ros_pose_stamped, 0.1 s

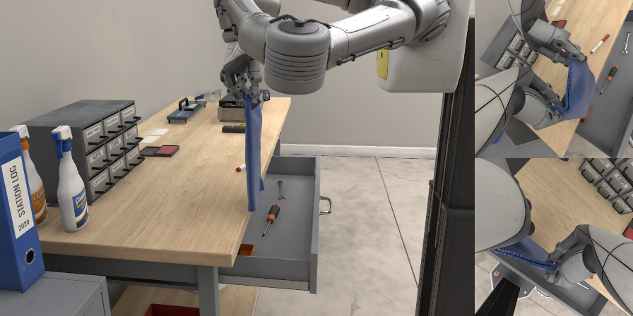R 469 76 467, -67 -4 -74, 74 5 -67, 4, tips 16 38 135, 26 57 135, 7 59 135, -11 43 70. L 459 190 467, -22 14 -97, -82 51 26, 4, tips 17 -40 135, 26 -60 135, 7 -60 135, -11 -44 71. Camera 282 1288 688, 18 -93 -32, -98 -18 -3
right_pose: {position: {x: 0.4690, y: 0.0759, z: 0.4667}, orientation: {x: -0.638, y: -0.683, z: 0.260, w: 0.245}}
right_gripper: {position: 0.0036}
right_thumb: {thumb_x: 0.0164, thumb_y: 0.0382, thumb_z: 0.1350}
right_index: {index_x: 0.0258, index_y: 0.0575, index_z: 0.1354}
right_middle: {middle_x: 0.0069, middle_y: 0.0585, middle_z: 0.1352}
right_ring: {ring_x: -0.0106, ring_y: 0.0434, ring_z: 0.0698}
left_pose: {position: {x: 0.4591, y: 0.1903, z: 0.4670}, orientation: {x: 0.480, y: -0.867, z: -0.114, w: 0.063}}
left_gripper: {position: 0.0042}
left_thumb: {thumb_x: 0.0167, thumb_y: -0.0397, thumb_z: 0.1349}
left_index: {index_x: 0.0262, index_y: -0.0597, index_z: 0.1355}
left_middle: {middle_x: 0.0068, middle_y: -0.0605, middle_z: 0.1351}
left_ring: {ring_x: -0.0109, ring_y: -0.0435, ring_z: 0.0706}

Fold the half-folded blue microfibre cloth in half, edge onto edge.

right_pose: {position: {x: 0.4702, y: 0.0762, z: 0.4589}, orientation: {x: -0.637, y: -0.683, z: 0.260, w: 0.245}}
right_gripper: {position: 0.0000}
right_thumb: {thumb_x: 0.0168, thumb_y: 0.0408, thumb_z: 0.1338}
right_index: {index_x: 0.0247, index_y: 0.0564, index_z: 0.1351}
right_middle: {middle_x: 0.0069, middle_y: 0.0580, middle_z: 0.1349}
right_ring: {ring_x: -0.0106, ring_y: 0.0434, ring_z: 0.0699}
left_pose: {position: {x: 0.4602, y: 0.1906, z: 0.4590}, orientation: {x: 0.480, y: -0.867, z: -0.114, w: 0.063}}
left_gripper: {position: 0.0017}
left_thumb: {thumb_x: 0.0170, thumb_y: -0.0422, thumb_z: 0.1340}
left_index: {index_x: 0.0256, index_y: -0.0582, index_z: 0.1347}
left_middle: {middle_x: 0.0068, middle_y: -0.0598, middle_z: 0.1348}
left_ring: {ring_x: -0.0109, ring_y: -0.0435, ring_z: 0.0707}
